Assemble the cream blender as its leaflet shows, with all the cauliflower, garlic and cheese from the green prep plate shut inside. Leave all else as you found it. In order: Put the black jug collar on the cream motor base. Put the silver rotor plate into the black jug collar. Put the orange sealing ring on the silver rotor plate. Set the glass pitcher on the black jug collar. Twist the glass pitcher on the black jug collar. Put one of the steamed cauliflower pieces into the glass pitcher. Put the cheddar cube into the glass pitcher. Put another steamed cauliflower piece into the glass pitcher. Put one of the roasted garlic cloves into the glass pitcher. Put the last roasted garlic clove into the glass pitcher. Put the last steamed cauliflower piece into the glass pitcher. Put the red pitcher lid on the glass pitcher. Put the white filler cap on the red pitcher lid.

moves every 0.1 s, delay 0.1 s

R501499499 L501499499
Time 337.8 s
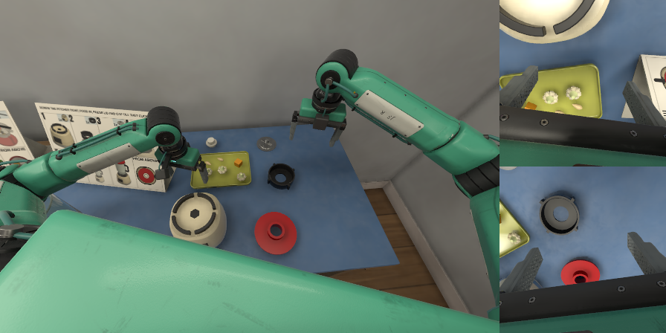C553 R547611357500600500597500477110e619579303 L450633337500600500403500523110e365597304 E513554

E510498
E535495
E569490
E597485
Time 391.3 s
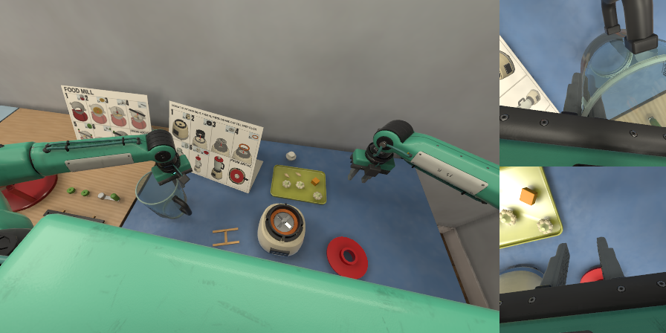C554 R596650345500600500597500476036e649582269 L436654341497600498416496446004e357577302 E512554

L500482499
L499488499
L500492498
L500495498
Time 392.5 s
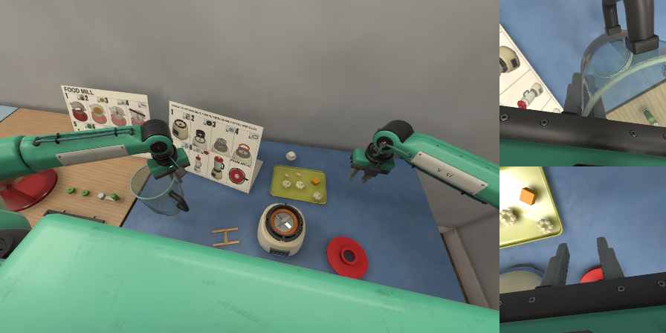C554 R596650345500600500597500476036e649582269 L437644341496600497416495446004e356575302 E512554

L503468498
L503464498499499501500
L505461498500498501500e500488506
L508460497500497501500
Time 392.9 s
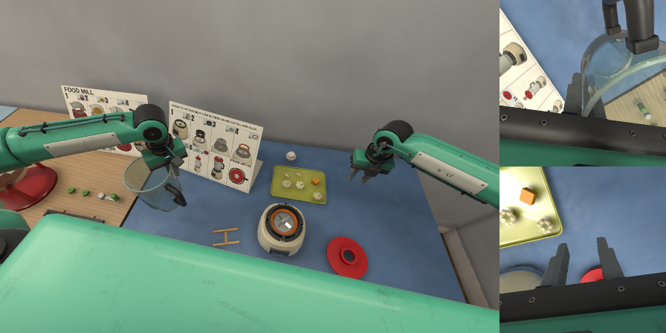C554 R596650345500600500597500476036e649582269 L438632340496600497417495445004e356571303 E512554

L513460496499497501500
L520462495499496501500
L527468494500496501500
L533474493500497501500
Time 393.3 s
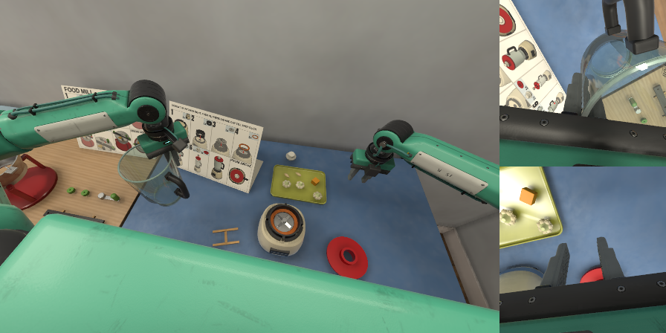C554 R596650345500600500597500476036e649582269 L446617339496600497420494440004e361569311 E512554

L537481492499497501500
L539487491499496500500e532503534
L541493489499496500500e533504533
L540496489499497501500
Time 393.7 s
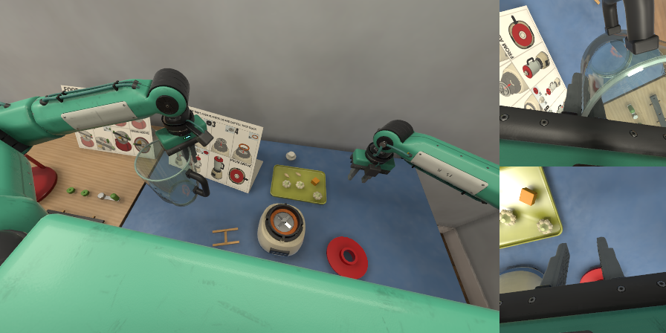C554 R596650345500600500597500476036e649582269 L464612335496600497424495435004e373570324 E512554

L540497490499497501500
L539497490499496501500
L539497490499496501500
L538496491499497500500e539496523
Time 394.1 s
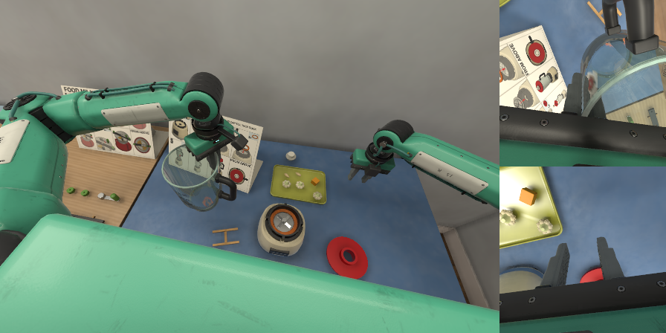C554 R596650345500600500597500476036e648582269 L481612331496600497428495431004e390573336 E512554

L539495491499497500500e537488522
L539495490499496501500e540489521
L540496489499496501500e543498518
L541496490499497501500e544502515
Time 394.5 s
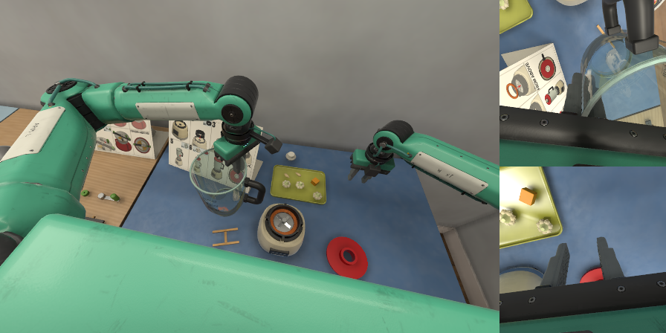C554 R596650345500600500597500476036e648582269 L496612329496600497432495427004e408570344 E512554

L541496490498497500500e545502512
L540497490498496500500e543500510
L539496490499496500500
L539496491499496501500
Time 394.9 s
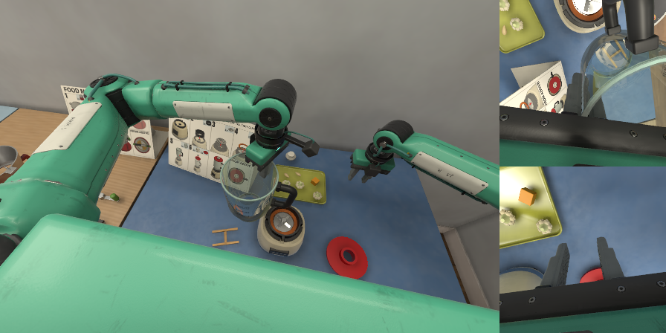C554 R596650345500600500597500476036e648582269 L514612325497600496436495423004e427571349 E512554

L539497492499497501500
L538498493499497500500
L534501493
L527505493
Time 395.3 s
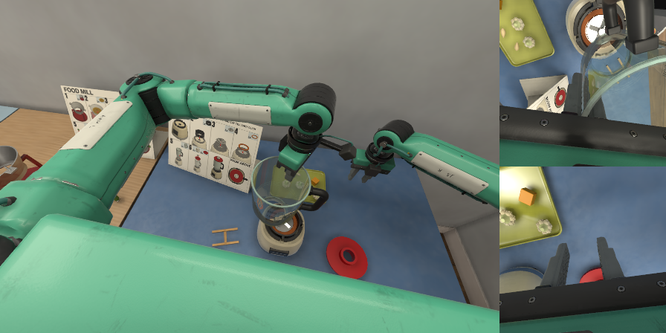C554 R595650345500600500597500476036e648582269 L530613323497600496439495421004e444571349 E512554

L519509494
L512511496
L506510497
L503507498
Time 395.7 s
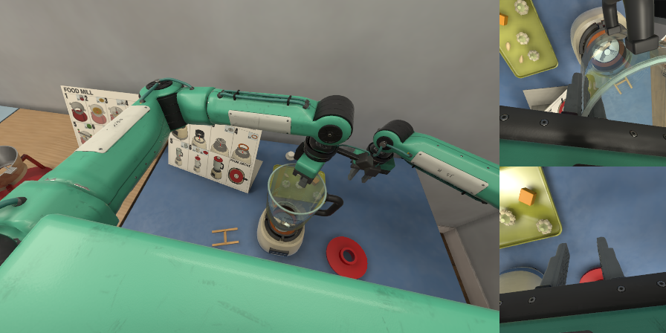C554 R595650345500600500597500476036e648582269 L537619321497600496439495421004e450574348 E512554

L500502498
L499498498
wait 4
L497497498
L496497498
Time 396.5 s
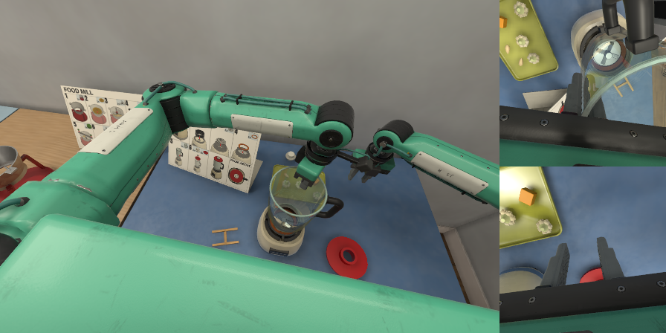C554 R595650345500600500597500476036e648582269 L538620321497600496439495421004e450575348 E512554

hold
hold
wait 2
L498497499498500500500
L498498499
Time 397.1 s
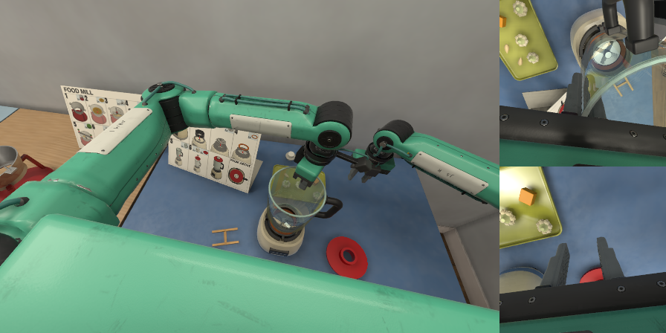C554 R595650345500600500597500476036e648582269 L537620321497600496439495421004e450575348 E512554

L497499499
L497500499
L498500499
L498501499
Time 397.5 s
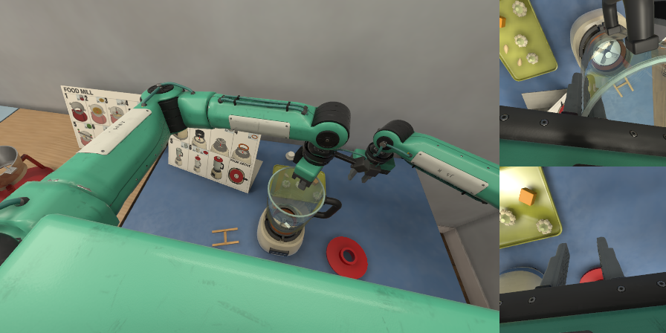C554 R595650345500600500597500476036e648582269 L537621321497600496439495421004e449576348 E512554

L498502499
L498502499
L498501499
L498502499
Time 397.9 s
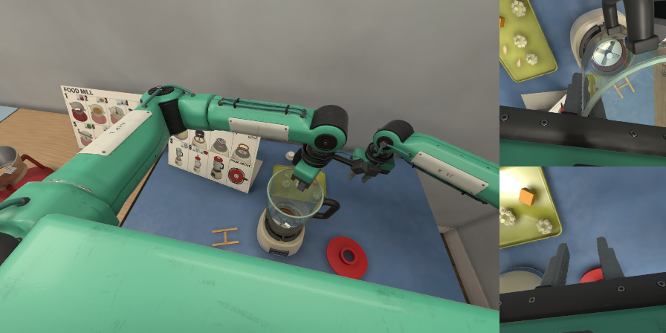C554 R595650345500600500597500476036e648582269 L537623321498600496439495421004e449577348 E512554

L498502499498500501500
L498502499
L499502499
L499502498
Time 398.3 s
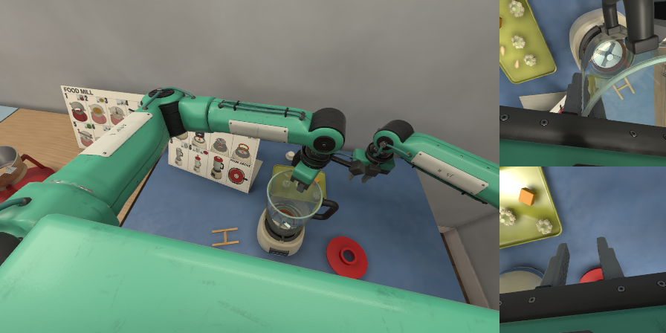C554 R595650345500600500597500476036e648582269 L537625322498600495439494421004e448579347 E512554

L499497499
L498496499
hold
hold
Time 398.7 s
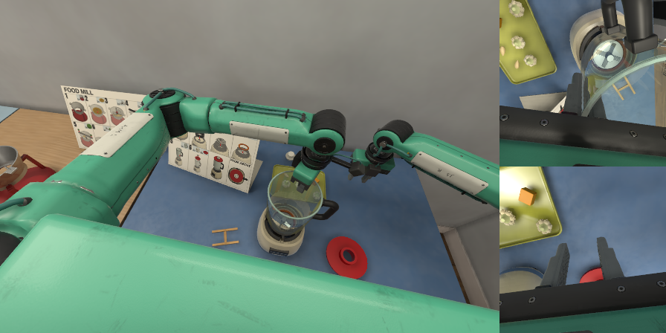C554 R595650345500600500597500476036e648582269 L537625322497600495439494421004e449579347 E512554

hold
hold
hold
L499497498
L498499498
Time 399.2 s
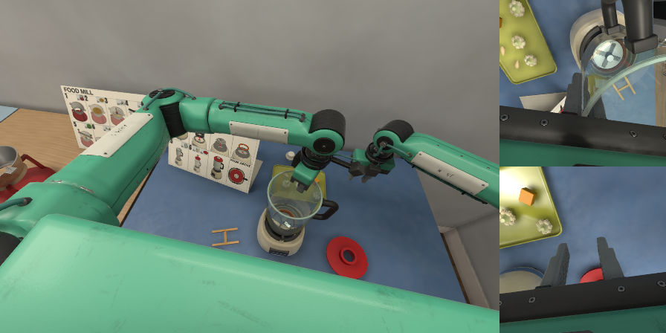C554 R595650345500600500597500476036e648582269 L537625322497600495439495421004e449579348 E512554

L498500498
L498501498
hold
hold
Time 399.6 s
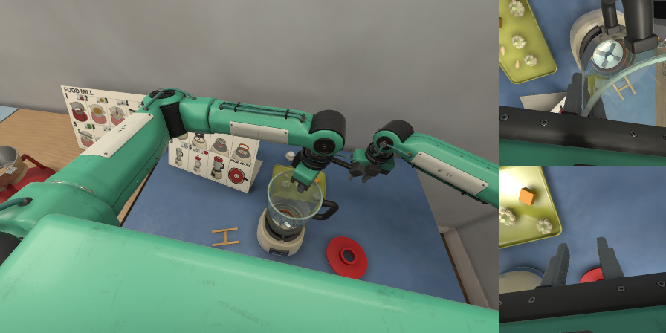C554 R595650345500600500597500476036e648582269 L537625322497600496439495421004e449579348 E512554

L499500498498501500500
L500500497498505500500
L503499495498510500500
L504499494498512500500
L503499493498512500500
